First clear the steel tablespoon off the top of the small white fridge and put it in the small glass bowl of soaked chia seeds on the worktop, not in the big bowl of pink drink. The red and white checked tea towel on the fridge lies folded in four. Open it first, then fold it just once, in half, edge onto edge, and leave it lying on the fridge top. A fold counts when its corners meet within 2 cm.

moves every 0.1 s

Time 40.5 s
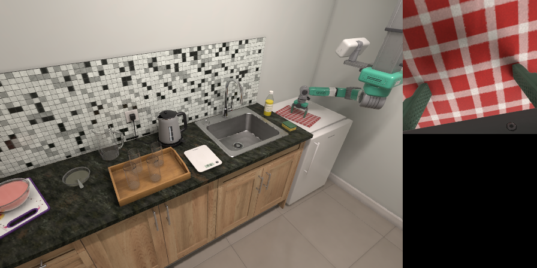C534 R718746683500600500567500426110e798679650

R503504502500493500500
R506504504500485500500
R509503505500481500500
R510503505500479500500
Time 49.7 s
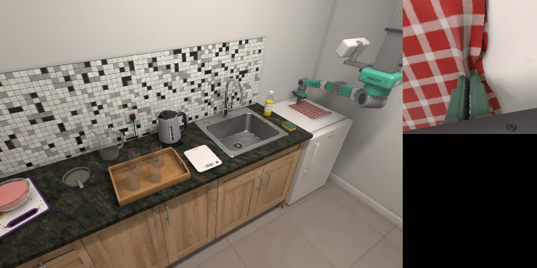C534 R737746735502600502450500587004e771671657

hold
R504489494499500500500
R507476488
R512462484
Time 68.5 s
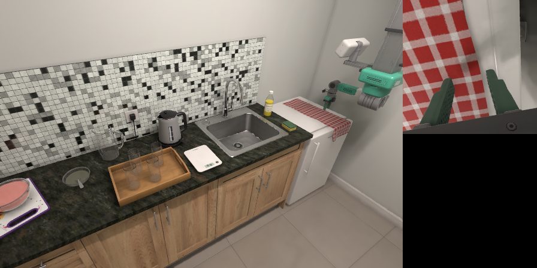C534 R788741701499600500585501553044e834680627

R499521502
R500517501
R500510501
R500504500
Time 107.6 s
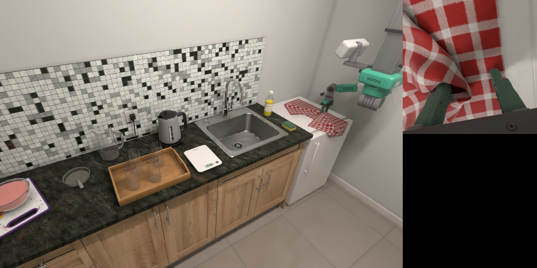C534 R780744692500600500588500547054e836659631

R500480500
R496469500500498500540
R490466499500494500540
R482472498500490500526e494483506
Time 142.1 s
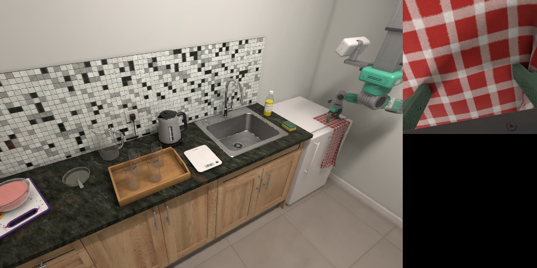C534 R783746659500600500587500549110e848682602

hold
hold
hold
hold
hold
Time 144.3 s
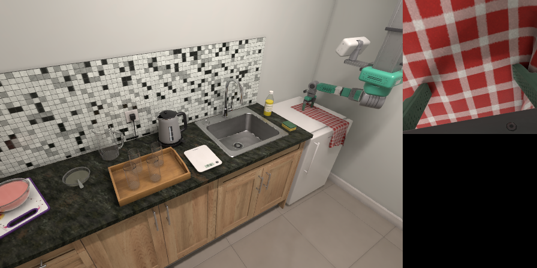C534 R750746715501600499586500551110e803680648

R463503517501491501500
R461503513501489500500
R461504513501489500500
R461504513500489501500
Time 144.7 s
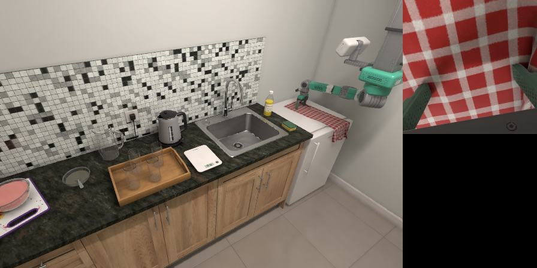C534 R736746722501600499579500562110e787678653

R463503507500488500500
R465504497501487500500
R468504488501487501500
R471504485500487501500
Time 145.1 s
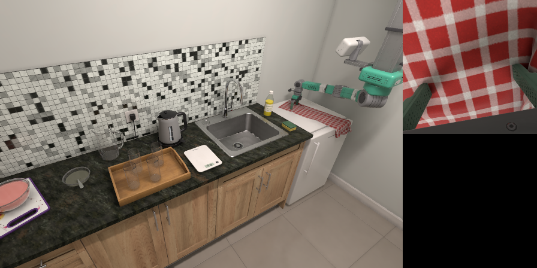C534 R722746722501600500567500574110e775677654

R470504484500486500500
R469504483500486500500
R470504482500486500500
R470504480500486500500
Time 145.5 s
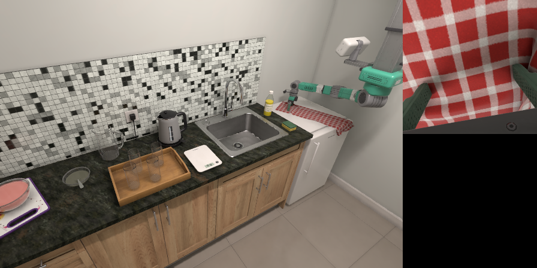C534 R710746716500600500552500585110e770678654

R469504479499486500500
R469504477499486500500
R471504478500487500500
R475504479500489500500
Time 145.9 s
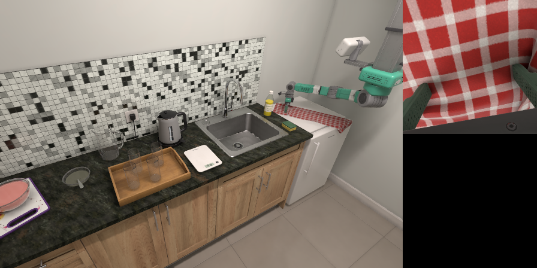C534 R699746708501600500536500593110e765679654

R478504481499491500500
R479504482500492500500
R483504485500493500500
R491504490
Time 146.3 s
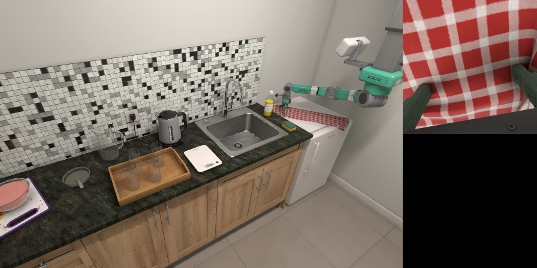C534 R691746702501600500525500597110e761680653

hold
hold
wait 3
R499504498
R497504498500505501500
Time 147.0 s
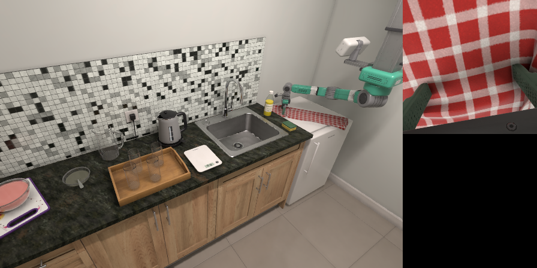C534 R690746702501600500525500597110e761680653

R495504499500509501500
R496504499500508501500
hold
hold
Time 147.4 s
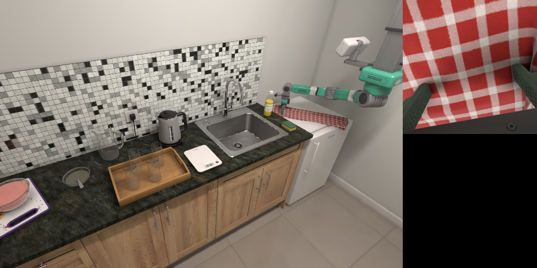C534 R688746702500600500533500594110e760680653

hold
R501487499
R504475498499501500490
R518470497500502500460
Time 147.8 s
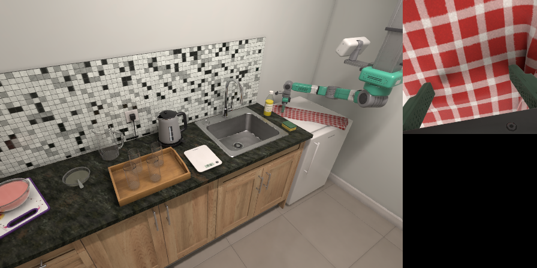C534 R689740701500600500534500594091e761678653

R534477495500502500460
R550487492501503499460e553502500
R556495491501504499460e557505496
R557500490500504499468e556507491
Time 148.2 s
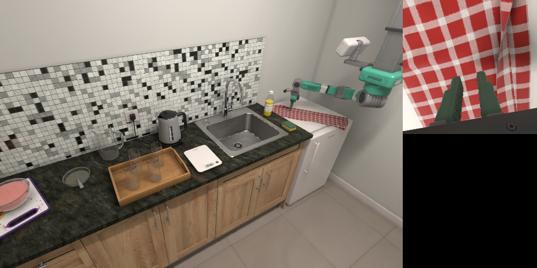C534 R709735698500600502538498593011e780679654

R556502490500503499500
R547505492500503499500
R536510493
R521517496
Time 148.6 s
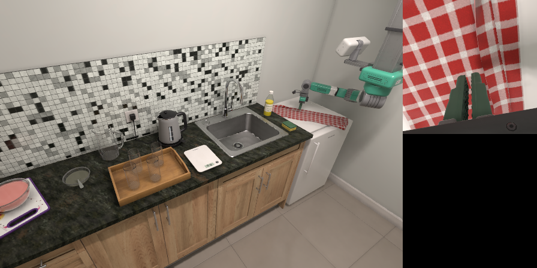C534 R726738695501600502541498591007e798683648

R510522498500501500500
R503524499
R501521500
R500514500
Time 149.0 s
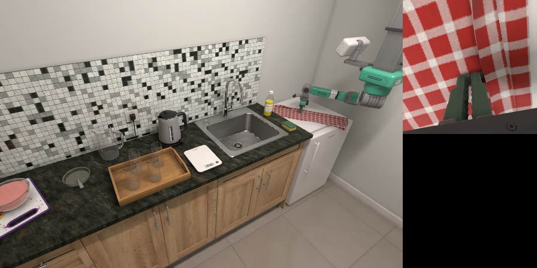C534 R727746695501600502542498591007e799687646

hold
hold
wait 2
R500502500500500500514
R500501501
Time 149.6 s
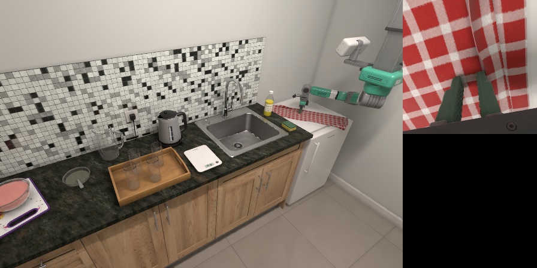C534 R727746695501600502542498591020e799688646

R500501502500500500515
R502501504
R503501506500500499514
R504501508
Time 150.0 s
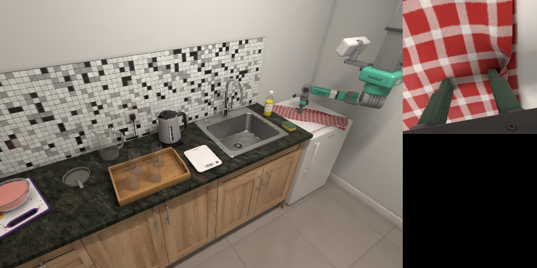C534 R728746697501600501542498591048e799687646

R503501508501500500514
R504501508
R504501507500500500514
R504501508
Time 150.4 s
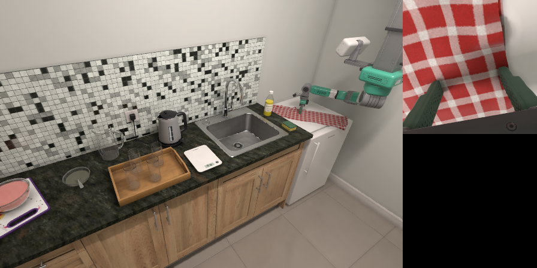C534 R730746700501600501542499591076e798687647

R503501509501500500514
R504500509501500500500
R504501507
R504501507
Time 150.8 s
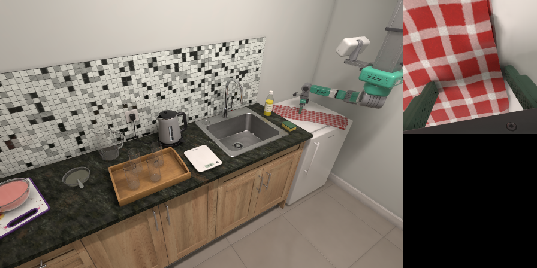C534 R731746703501600501542499591091e798686647

R503501505
R502501503
hold
R501501501
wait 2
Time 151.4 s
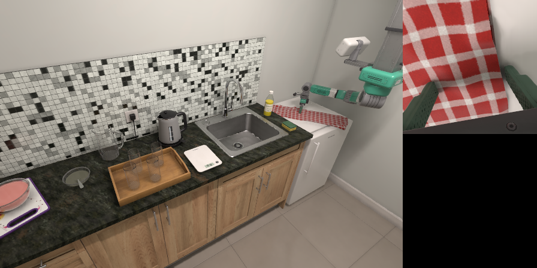C534 R732746704501600501542499591091e797686647

R499486500
R497472502501500499510
R486465510501499500500
R473467517
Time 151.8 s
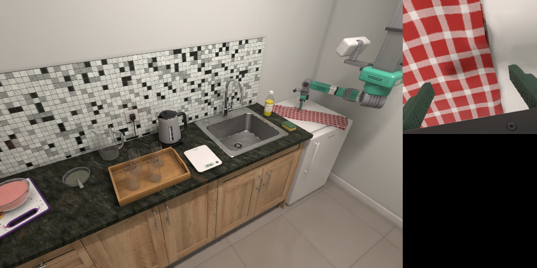C534 R728736706501600502541498591101e796682649

R461475523501499501500
R456483527502499501500e452479515
R454489529502498501500e445479512
R453490529502498502500e441479509
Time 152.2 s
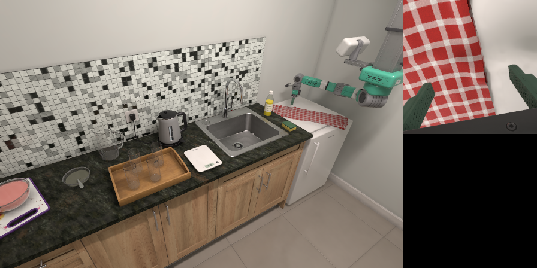C534 R711729717500600503539497592101e777673655

R457491526
R464492522502499501500
R473494517
R482496512
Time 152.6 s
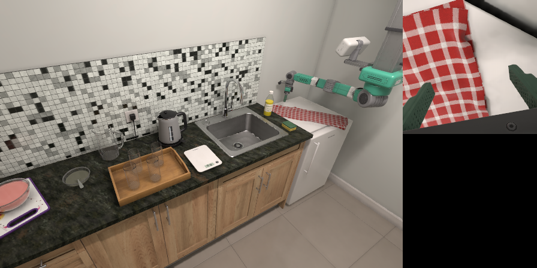C534 R697726725498600504538497592101e755666655

R491498507
hold
hold
hold
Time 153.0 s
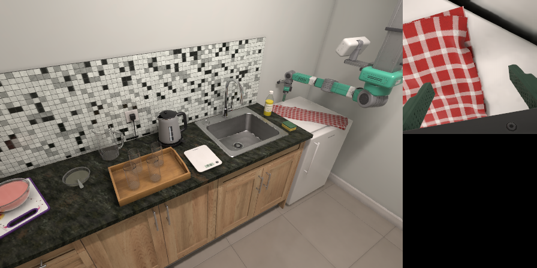C534 R696726726498600505538496592101e750665655

hold
R494506503501499505460
R488513505503499510460
R483519507504500514460
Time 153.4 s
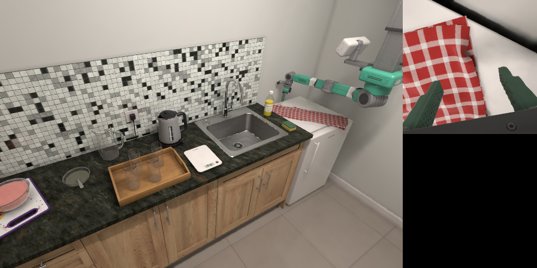C534 R693729728490599508538497593065e751667655

R482521508505500515469
R481521508505500515500
R484521507505500514500
R488520506503500511500
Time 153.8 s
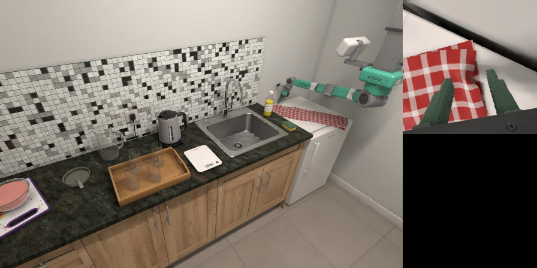C534 R686738730471595514538499592045e755674654

R492521504502500507500
R495520502502500504500
R498518501501500502500
R501512501
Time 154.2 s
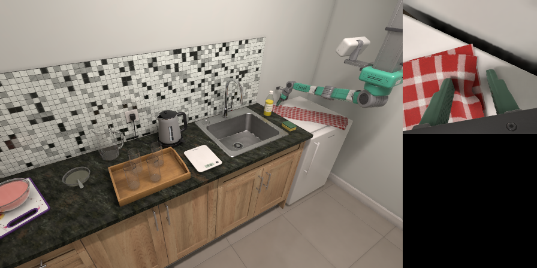C534 R685745731466593515538499592045e753679652

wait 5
R500501500
R500502500
hold
R500502500500500500492
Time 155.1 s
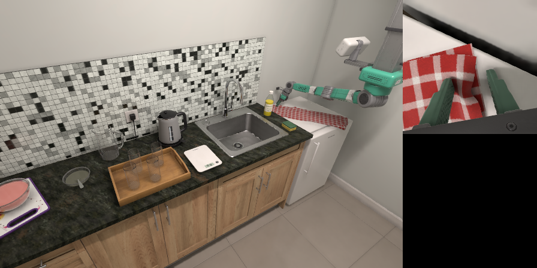C534 R684746731466593515538500592045e752679652

hold
R499502499501500500488
R499502497
R499502496500500500491
